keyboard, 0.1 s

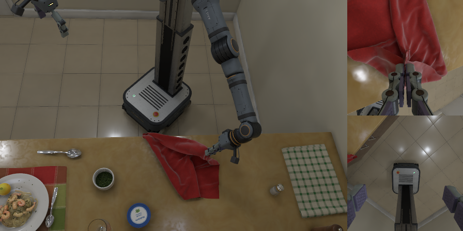R -343 769 716, 0 100 0, -75 0 66, 106. L 253 1164 423, -52 85 -11, -85 -53 -3, 1. Camera 1295, 7 89 45, 100 -8 0

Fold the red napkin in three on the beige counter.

L> d7 r1 w11 i1 j1
